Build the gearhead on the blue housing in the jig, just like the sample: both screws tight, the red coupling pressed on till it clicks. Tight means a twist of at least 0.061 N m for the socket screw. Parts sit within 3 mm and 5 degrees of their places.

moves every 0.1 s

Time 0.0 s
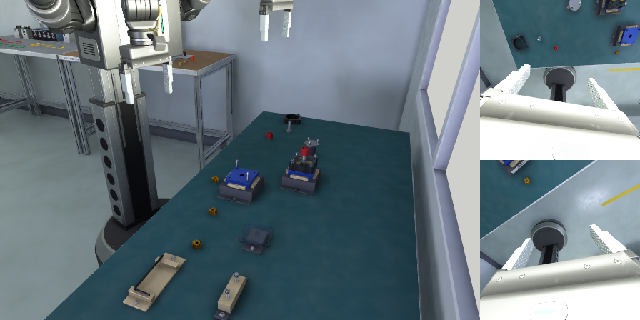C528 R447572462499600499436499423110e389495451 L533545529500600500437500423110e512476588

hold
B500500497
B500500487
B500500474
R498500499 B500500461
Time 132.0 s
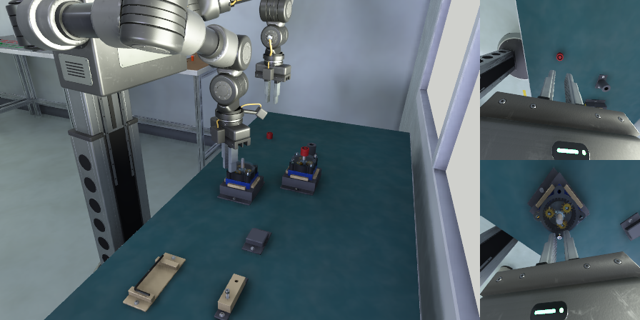C528 R498614444500600499557499418015e469519398 L533599535500600500584500446020e549505588

R500500500500436500500
R500500500500436500500e502489505
R500500500500436500500e502487505
R500500500500436500500e502487505
R500500501500437500500e501489504
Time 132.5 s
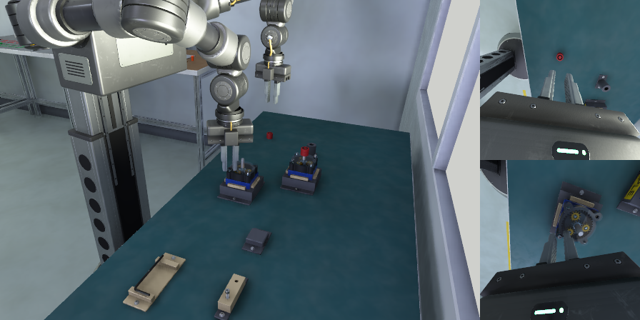C528 R499614444500600500598500522015e470514400 L533599535500600500584500446020e549505588

R500499500500437499500e501489505
R500500500500437500500e501489505
R500499500500436500500e501489505
R500500500500436500500e501490506
R499500500500436500500e501489506
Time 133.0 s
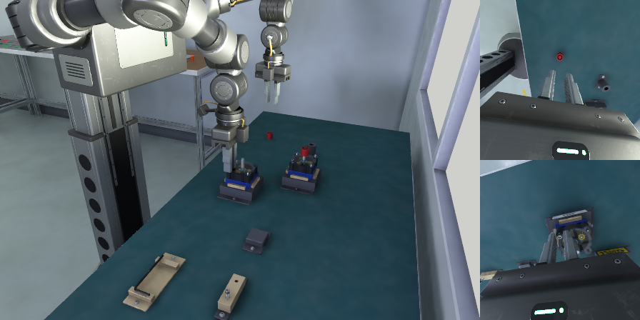C528 R499614445500600501539499592015e471509403 L533599535500600500584500446020e549505588

R500500500500436500500e502488507
R500500500500436500500e502489507
R500499499500436500500e501489507
R500500500500437500500
R499500500501436500500e500498500
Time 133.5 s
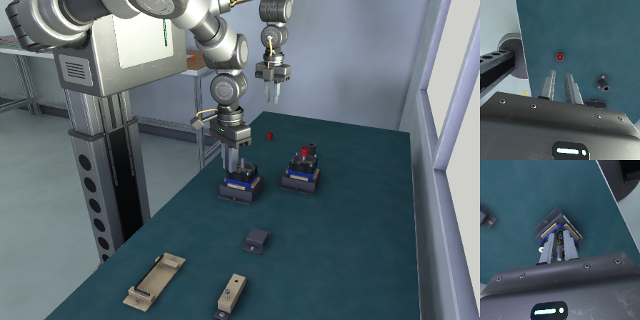C528 R498614445499600500430499572015e471504407 L533599535500600500584500446020e549505588

R500500500501436500500e500499500
R499500499500436500500e500502498
R500500499500436500500e500501500
R500499500500440500500e500498501
R500500500500460500500
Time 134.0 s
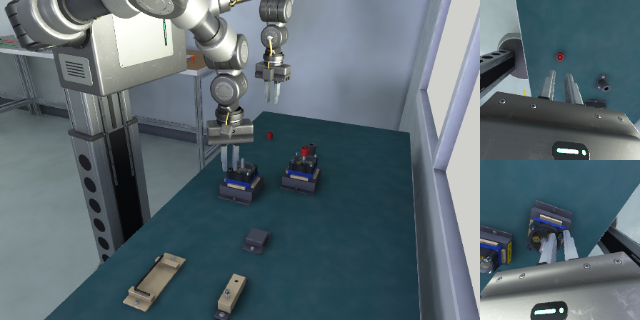C528 R498614445499600500403499477015e471503407 L533599535500600500584500446020e549505588

R500499500500482500500
hold
R500500500
hold
hold
R500500500500504500485
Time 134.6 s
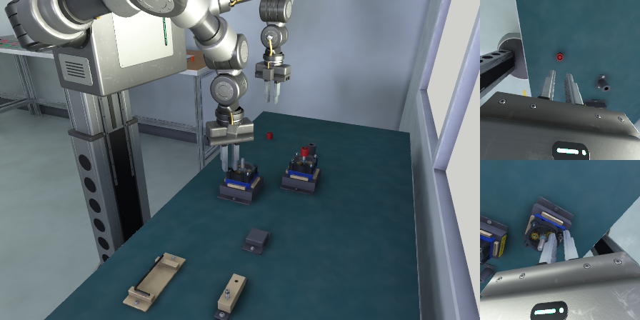C528 R498614445499600500405499469015e472503407 L533599535500600500584500446020e549505588

R500500500500511500500
R500500500500530500500
R500499500500548500500
R500499500500560500500
R500500500500563500500
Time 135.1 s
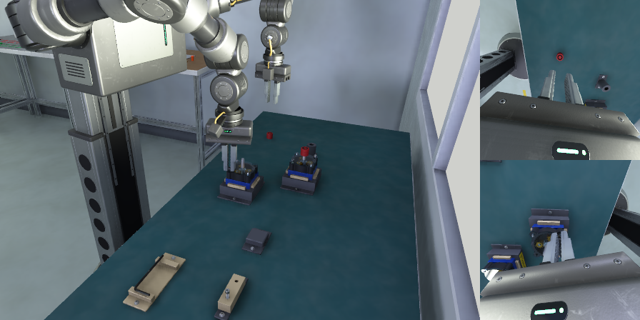C528 R498614445499600501403499524007e471506405 L533599535500600500584500446020e549505588

R500500500500564500500e499509495
R501499500500564500500
R501499500500564500500
R501499500499563500500
R501500500499563499500
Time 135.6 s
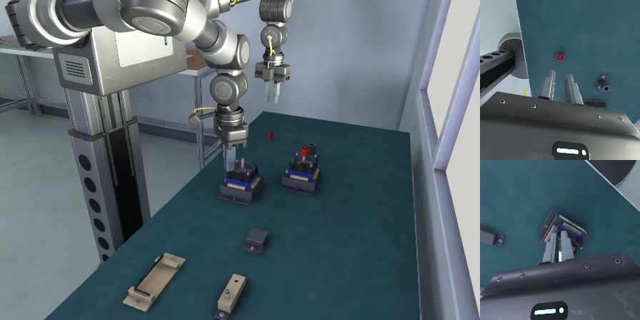C528 R498614445499600501474499597007e470511401 L533599535500600500584500446020e549505588

R501500500499563499500e499509496
R501500500500563499500e498508496
R501500499500564500500
R501499499500563500500
R501499499500563500500
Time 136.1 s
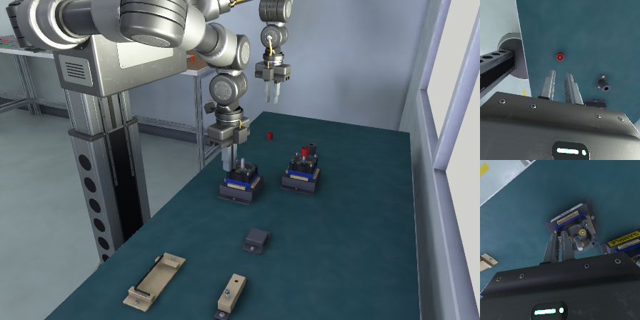C528 R499614445500600501571499570007e469516399 L533599535500600500584500446020e549505588

R501500499500563499500
R501500499500564500500e499508497
R500500499500564500500e500505500
R500500499499561500500e501496501
R500500499499548500500e501496502
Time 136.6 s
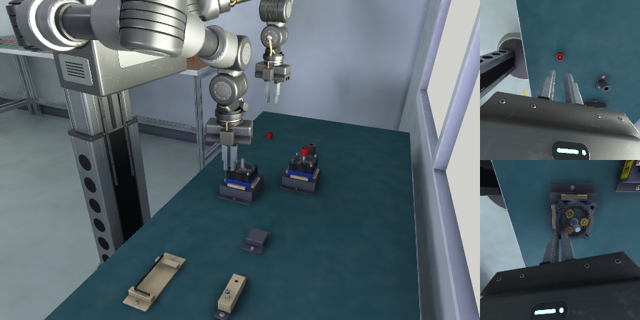C528 R499614444501600500597499474007e469520398 L533599535500600500584500446020e549505588

R500500500500491500500e500501500
hold
hold
hold
hold
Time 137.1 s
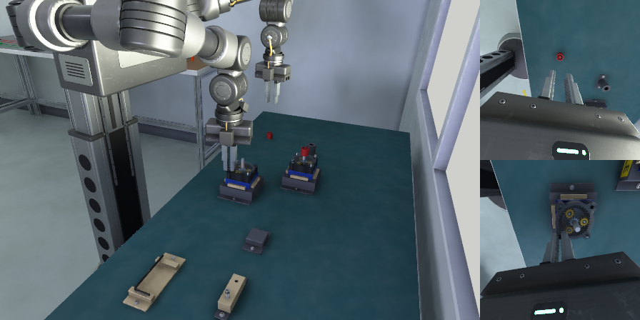C528 R499614445501600500598499482007e469520398 L533599535500600500584500446020e549505588

R500500500500508500500
R500500500500516500500
R500499500500521500500
R500499500500520500500
R500500500500495500500
